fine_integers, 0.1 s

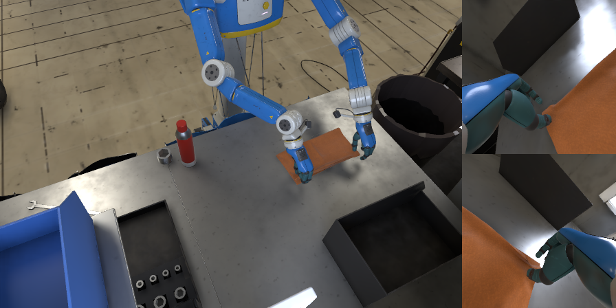R 752 -112 22, 4 0 -100, 100 -2 4, 17, tips 15 25 124, 15 69 125, 7 43 74. L 757 147 22, 4 0 -100, -100 2 -4, 17, tips 15 -24 124, 15 -69 125, 7 -43 74. Base. Camera 1188 -585 999, -53 24 -82, 41 91 -1
75247,-11219,2191,22183,21840,450,1676,1485,2469,12398,1496,6950,12501,664,4340,7445,75666,14653,2222,-21804,22176,-383,1714,1531,-2422,12431,1496,-6934,12526,656,-4338,7379,0,0,0

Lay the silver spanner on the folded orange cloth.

75254,-11227,2213,22155,21813,461,1651,1478,2483,12398,1481,6912,12498,657,4284,7402,75671,14635,2292,-21801,22172,-446,1706,1526,-2436,12432,1475,-6917,12526,646,-4316,7425,2,-10,1
